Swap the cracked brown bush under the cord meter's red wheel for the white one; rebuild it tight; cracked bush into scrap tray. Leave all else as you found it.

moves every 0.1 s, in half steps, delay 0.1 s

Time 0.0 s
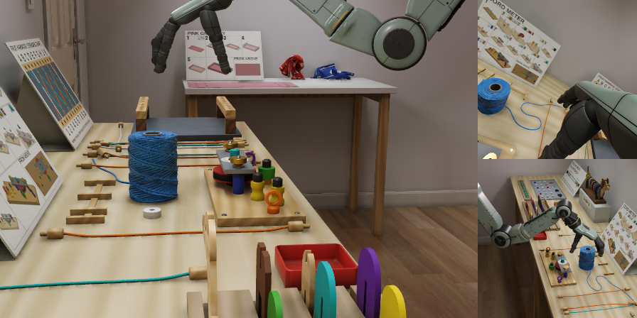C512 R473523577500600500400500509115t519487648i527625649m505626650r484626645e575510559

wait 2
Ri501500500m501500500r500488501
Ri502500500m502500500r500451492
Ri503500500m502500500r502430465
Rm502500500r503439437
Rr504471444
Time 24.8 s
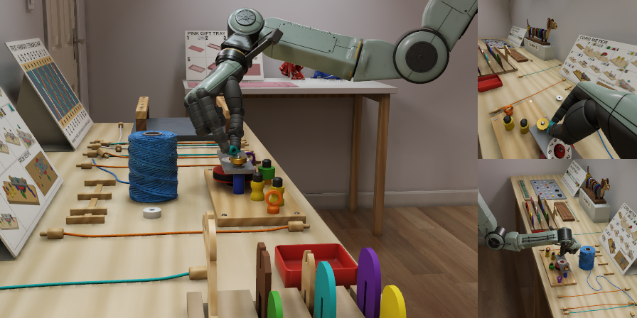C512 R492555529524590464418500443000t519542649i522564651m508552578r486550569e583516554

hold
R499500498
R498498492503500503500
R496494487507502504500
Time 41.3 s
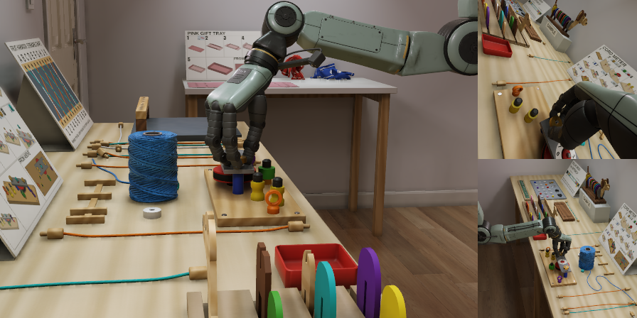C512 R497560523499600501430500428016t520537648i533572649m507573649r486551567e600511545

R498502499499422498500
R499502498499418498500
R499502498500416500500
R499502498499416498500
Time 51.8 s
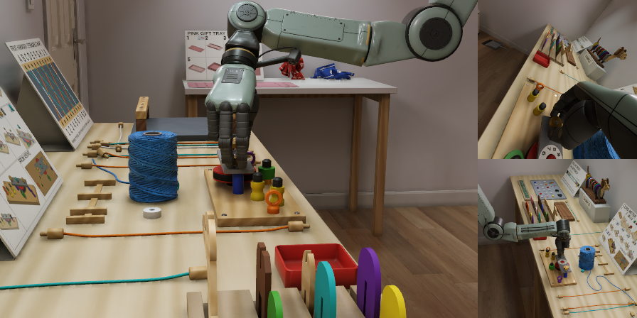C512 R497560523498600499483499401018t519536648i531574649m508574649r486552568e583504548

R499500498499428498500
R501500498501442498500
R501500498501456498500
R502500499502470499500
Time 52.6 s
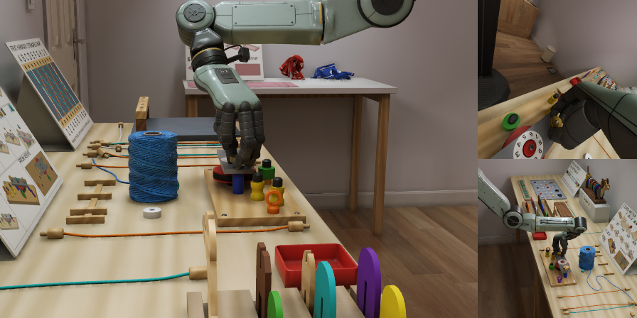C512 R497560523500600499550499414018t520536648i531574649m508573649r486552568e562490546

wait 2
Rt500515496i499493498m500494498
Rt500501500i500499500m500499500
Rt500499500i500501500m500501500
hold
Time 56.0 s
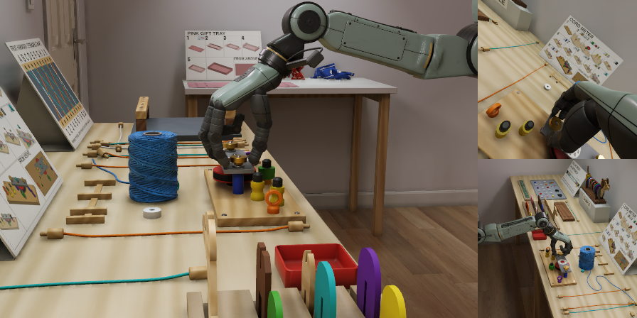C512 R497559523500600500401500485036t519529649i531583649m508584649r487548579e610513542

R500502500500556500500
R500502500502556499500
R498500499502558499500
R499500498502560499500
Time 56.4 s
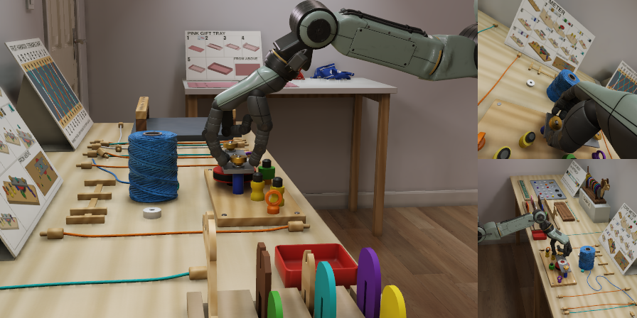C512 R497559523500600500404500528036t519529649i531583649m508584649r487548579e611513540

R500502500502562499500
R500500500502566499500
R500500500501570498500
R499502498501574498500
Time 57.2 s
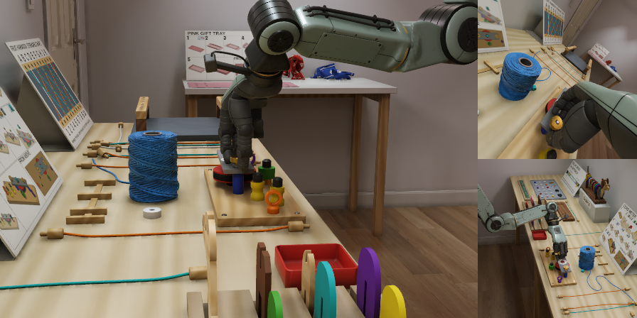C512 R497560523499600500483500599036t519529649i531583649m508584649r487548579e589505528

R500498500499558496500
R500498500499544496500m500499501
R501500502499528498500
hold
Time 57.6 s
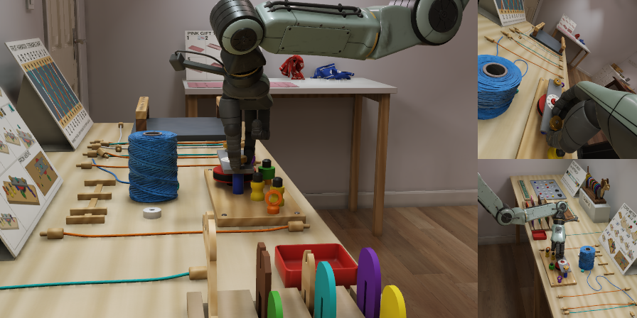C512 R497560523500600500523500597036t519529649i531583649m508584650r487548579e575497523

R500500500499502498500
hold
Rm500501500
R500500500t500503500i500498501m500496500
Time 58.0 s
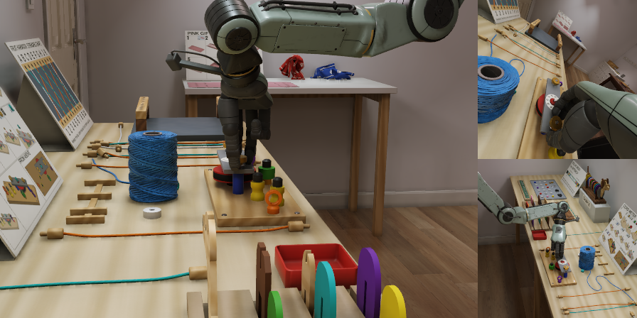C512 R497560523501600500526500597036t519529649i531583649m508583650r487548579e573496523

Rt500506500i500495501m500495500
Rt500509500i500492500m500495500
Rt500504500m500494500
Rt500499500i500494500m500495500
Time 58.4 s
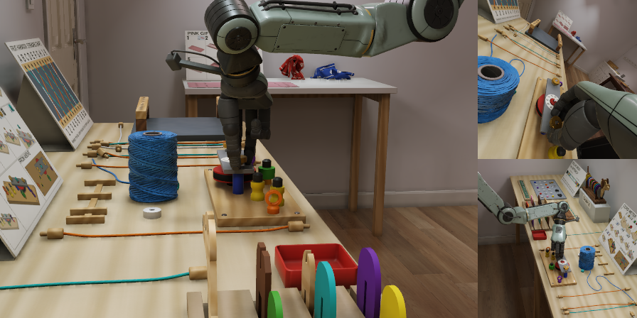C512 R497560523501600500526500597025t519534649i531577650m508578650r487548579e573496523

Rt501505499i499497500m500498499
Rt501515496i498494498m500495497r500500497
Rt502523492i498491496m500492495r500500496
Rt502520494i499492497m500493497
Rt502517495i499491498r500500496
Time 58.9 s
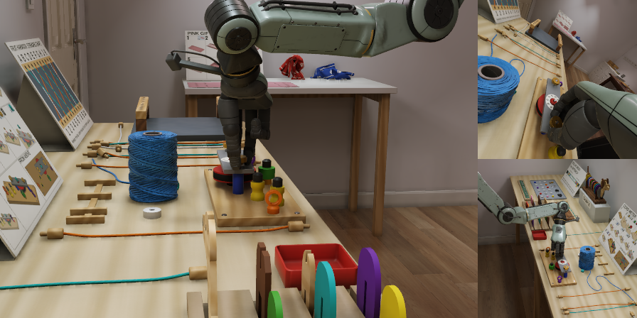C512 R497560523501600500526500597020t519536648i531575650m508575649r487548577e573496523

hold
Rr500500497
Rr500501497
R500500500500496500500t502518495i498491497m500493498r500501497
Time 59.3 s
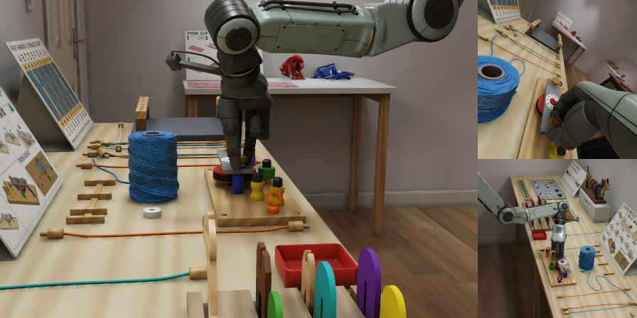C512 R497560523501600500526499597020t520536648i531575650m508575649r487548573e573496523

R500500500500484500500r500501497
R500500500500472500500t501517495i499492497r500501497
R498500501500458500500t501518495i499491497r500501498
R498500501498444501500r500502498
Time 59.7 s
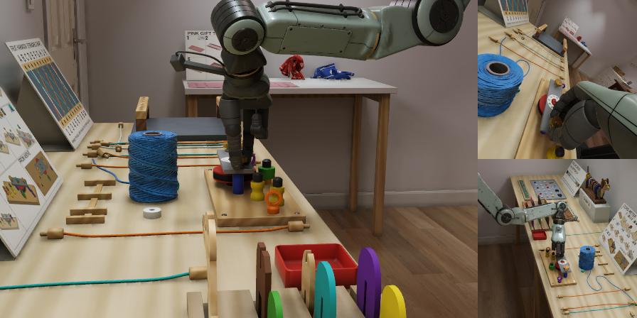C512 R497560523501600501517499598020t520536648i531575650m508575649r487549570e577498523

R500500500499430502500
R500498500501422502500t503522493i498490497m499491496
R499498502501420502500t503524492i498488496m499489496
R499498502498420501500
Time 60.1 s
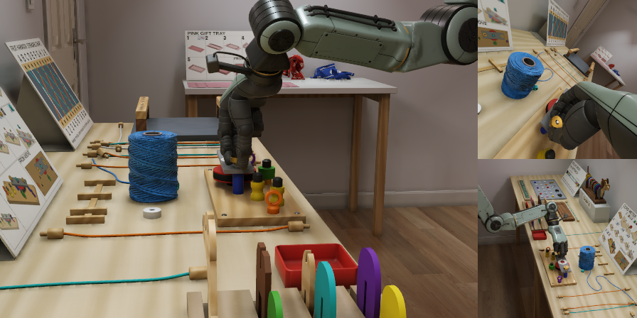C512 R497560523501600501464500593019t519537648i531574650m508575649r486552567e591507529

R501498502499424502500i498489496m500490496
R501498502499428502500
R500498500501432502500
R498498501499438502500
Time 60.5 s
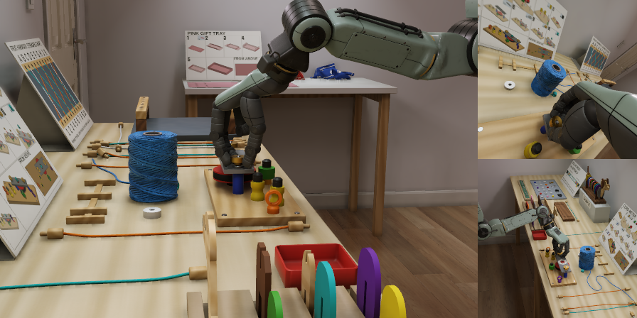C512 R497560523501600501418500557019t520537648i532574650m508574649r486552567e606512536

R498498501498440501500
R498496501498440501500
R498496501498442501500
R498496501498444501500
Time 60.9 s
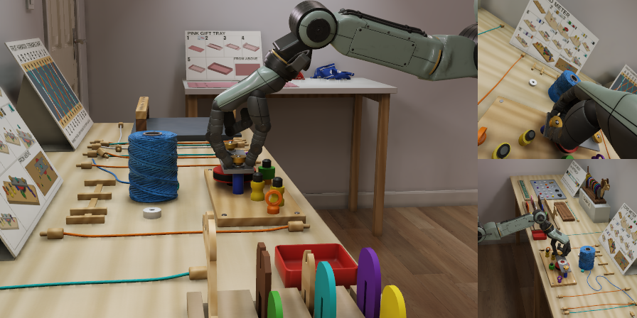C512 R497560523500600501401500512019t520537648i531574649m508574649r486552567e611513541

R498496501498444501500
R498496499498444501500
R498496499498442501500
R498496499498440499500
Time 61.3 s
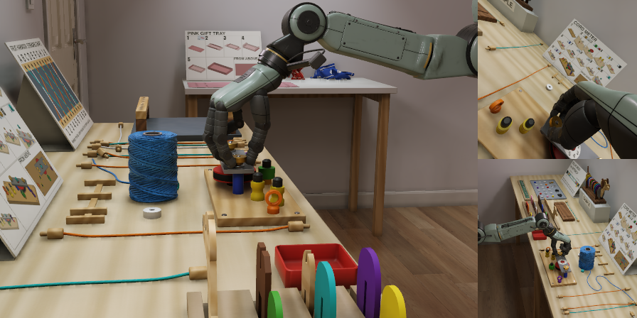C512 R497559523499600501403500474019t520537648i531574649m508574649r486552567e610513543

R498496499499438498500
R498496499499434498500
R498496499498430499500
R499496498498426499500
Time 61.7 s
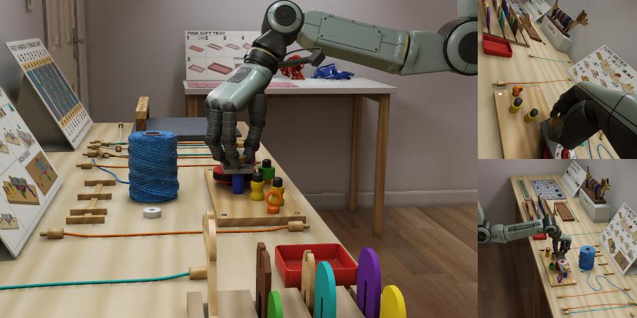C512 R497559523499600501431500428018t520536648i531574649m508574649r486552567e600511545

R499496498499422498500
R499494498499420498500
R499494498499416498500
R499494498499416496500
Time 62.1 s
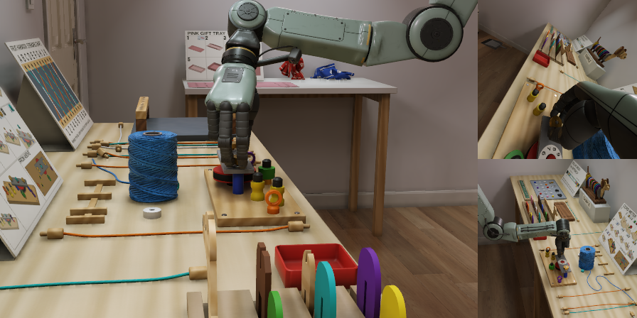C512 R497559523498600500482500402018t520537648i531574649m508574649r486552567e584504548

R499494498499428496500
R499494498501442498500t500524492m500492497
R501494498501456498500
R501494498499468498500
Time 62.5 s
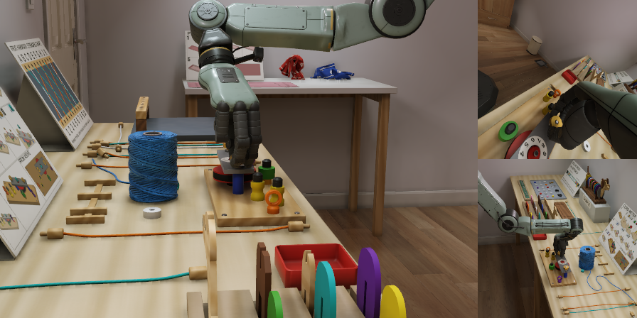C512 R497559523499600499537500407018t520537648i532574649m508574649r486552567e567494547

R501494498499484498500
hold
R501494498501498498500
hold
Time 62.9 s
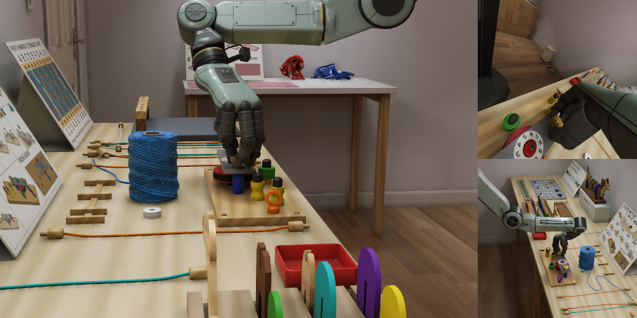C512 R497559523499600499550499413018t519537648i532574649m508575649r486552567e563491546

hold
Rt501519494i498491497m500493497
Rt500507498i499496499m500497499
Rt500499500i500501500m500501500
hold
Ri500501500m500501500
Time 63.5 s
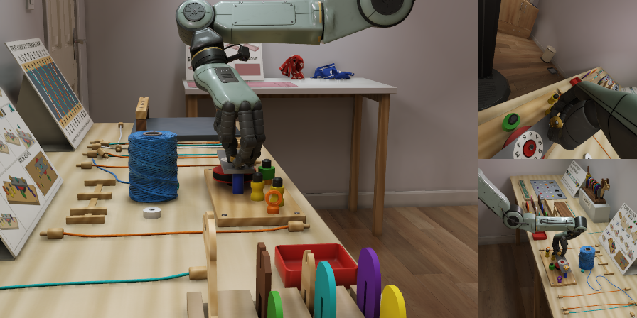C512 R497559523500600499550499414021t519535648i532575650m507575650r486552567e562490546

Rt500500499i500501500m500501500
Rt500499500i500503500m500503500
Rt500495500i500507500m500507500r500499503
Rt500494500i499507500r500498507
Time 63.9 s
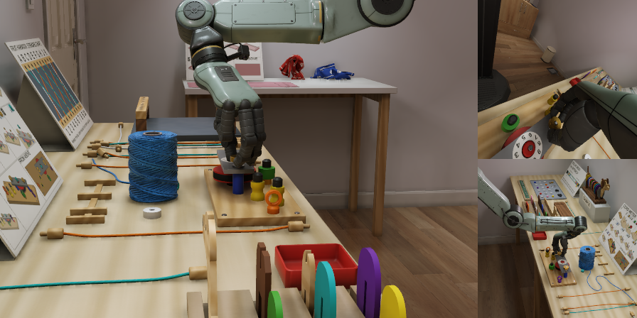C512 R497559523500600499550499414025t519533648i532577650m508577650r486552567e562490546

R500500500r500497508
Rt500499500r500498508
Rm501501500r500499505
Rr500500504
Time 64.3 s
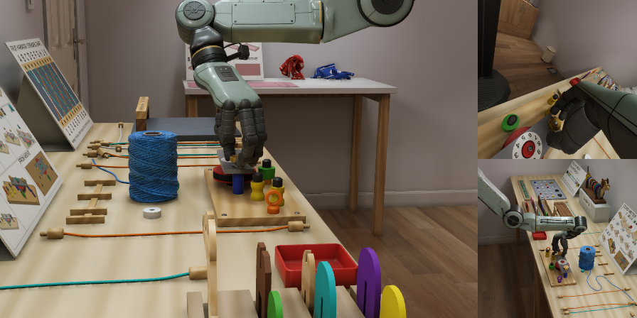C512 R497559523500600499550499414036t519528648i531583650m508583650r487548576e562490545

hold
R500500500500502500500
R500500500500512500500
R500500500500526500500
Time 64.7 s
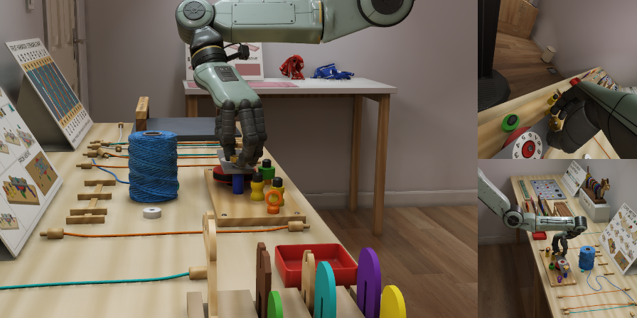C512 R497559523500600499550499413036t519529648i531584650m508584650r487548580e562490546

R500500500500542500500
R502500499500556500500
R502502501501570502500
R502502499501580502500
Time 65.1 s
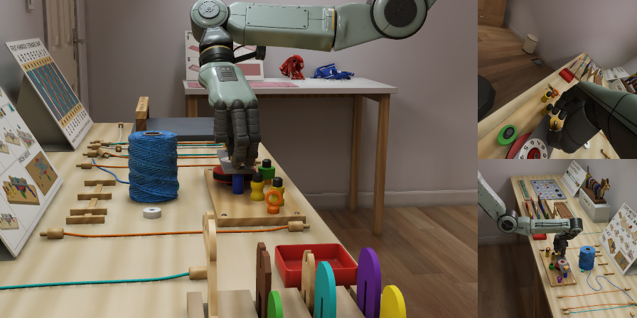C512 R497559523500600500521500402036t519529648i531584650m509584650r487548580e571497547

R502502499500584500500
R501502502501582502500
R500502500501580502500
R500500500499574502500
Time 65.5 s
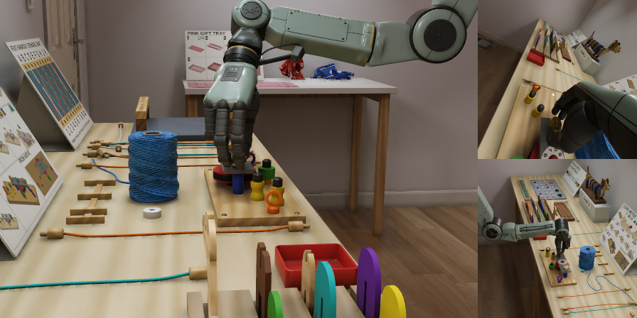C512 R497559523501600500466500406036t519529648i531584650m509584650r487548580e590507547

R500500500501566502500
R500502500501564502500
R499502498501562502500
R500500500502558501500
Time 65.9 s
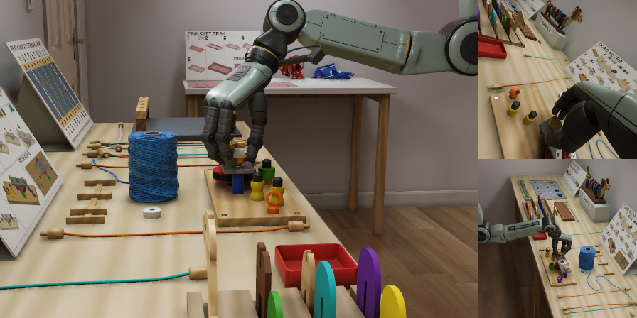C512 R497559523500600500418500443036t519529648i531584650m509584650r487548580e604512544

R500500500502558501500
R499502498501558502500
R499502498502556501500
R500500500502556499500
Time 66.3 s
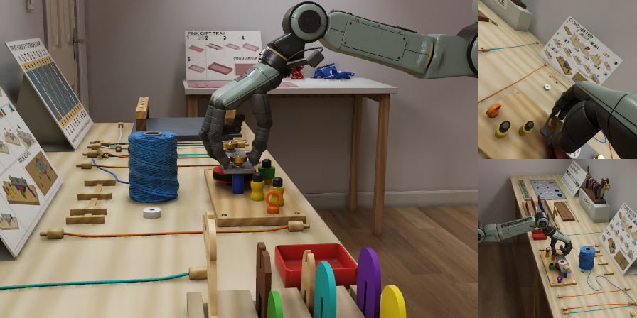C512 R497559523500600500402500480036t519529648i531584650m509584650r487548580e611513542

R500500500502556499500
R500502500502558499500
R500502500502560499500
R499500498502562499500
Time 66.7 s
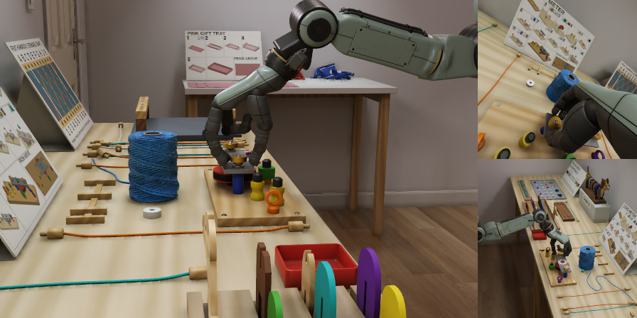C512 R497559523500600500404500529036t519529648i531584650m509584650r487548580e610513540

R499500498502564499500
R500502500502568499500
R500502500501574498500
R498500499499578498500
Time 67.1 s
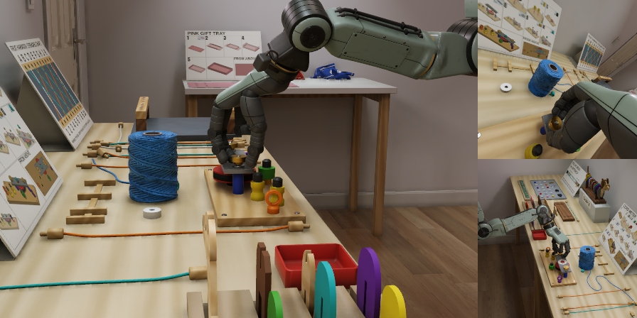C512 R497559523499600500430499572036t519529648i531584650m509584650r487548580e602511534

R498500499501580498500
R499500498501580498500
R499498498501574498500
R500500500501564496500
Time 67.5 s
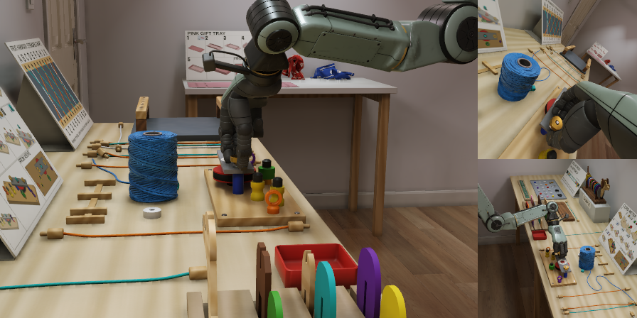C512 R497560523499600500477500597036t519529648i531584650m509584650r487548580e586504526

R501500502499548496500
R501498502499534498500
R500498500499518498500
hold
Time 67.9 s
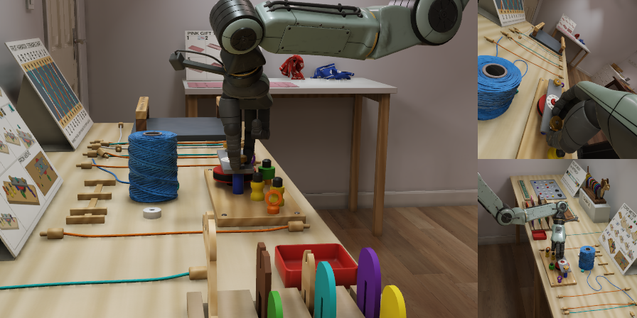C512 R497560523500600500524500597036t519529648i531584650m509584650r487548580e575497523

hold
hold
Rt500503500i500497500m500496500
Rt500507500i500494500m500493500
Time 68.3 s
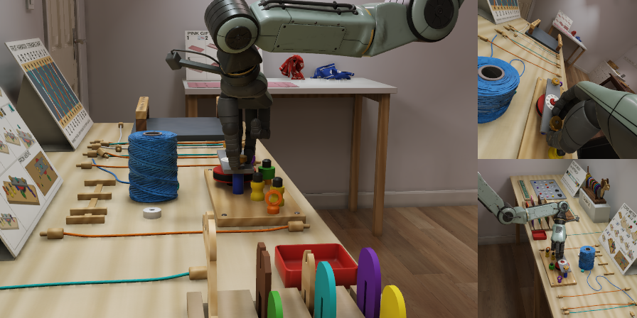C512 R497559523501600500526500597036t519529648i531584650m509584650r487548580e573496523

Rt500510500i500491500m500495500
Rt500504500i500496500m500495500
Rt500498500i500495500m500495500
Rt501504499i499499500m499497499
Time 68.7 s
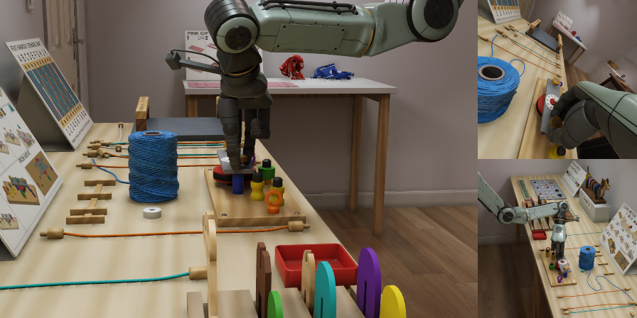C512 R497559523501600500526500597023t519535649i531576650m509578650r487548580e573496523

Rt502514496i499495498m499494497r500500497
R500500500t502521494i499493497m499492496r500500496
Rt502518495m500494497
Rt501517495i499493498m500493497r500500497
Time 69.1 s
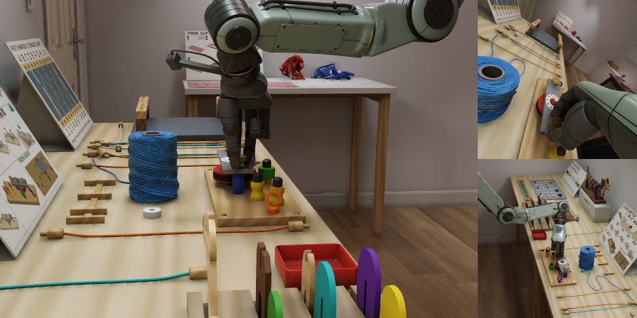C512 R497560523501600500525500597020t520536648i531575649m508576649r487548577e573496523

Rr500500497
Rr500500497
Rt501519494i498492498m500492497r500501497
R501498502500494500500t502523493i498490497m500490496r500501497
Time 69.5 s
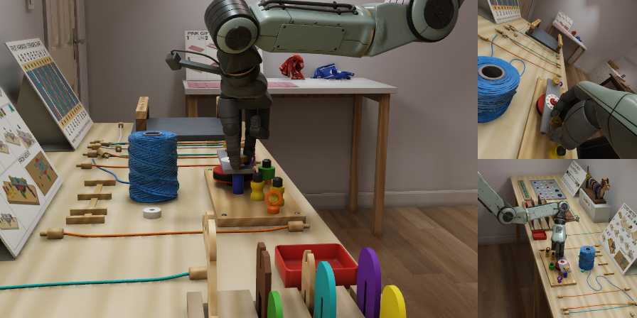C512 R497560523501600500525500597020t519537648i531575649m508576649r487549573e573496523

R501498502500484500500t502524492i498489497r500501497
R501498502500470500500r500501497
R500498500500458500500
R500498500501444502500r500501498
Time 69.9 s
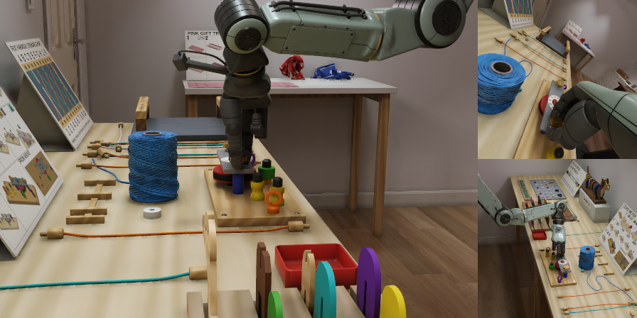C512 R497560523501600500509500600019t519537648i530575650m508575649r487550569e577498524

R500498500501428502500
R500498500500420500500
R500498500500418500500
R501498502499420502500
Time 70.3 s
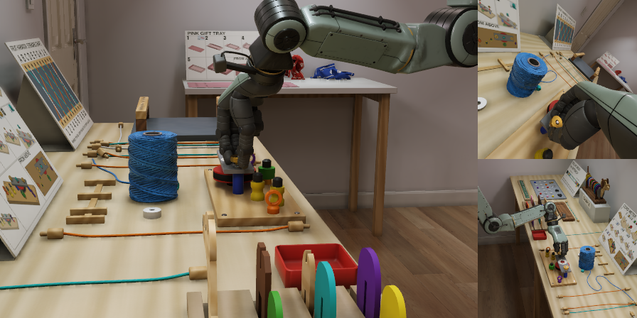C512 R497559523502600501455500589019t519537648i531575650m508575649r487551568e592507529

R501496502499424502500
R501496502499428502500
R498498501499432502500
R498496501499438502500
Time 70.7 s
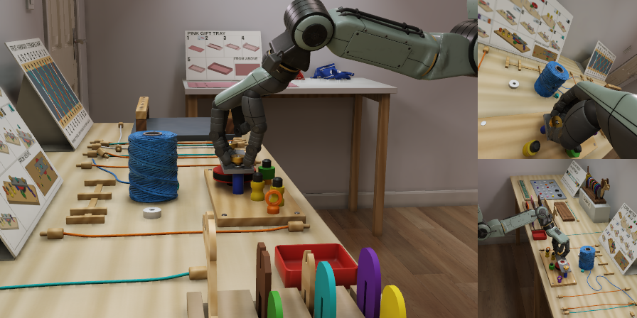C512 R497559523501600501413500550019t520537648i531575650m508575649r487551568e606512537

R498496501499440502500
R498496501498440501500
R498496501498442501500
R498496501498444501500
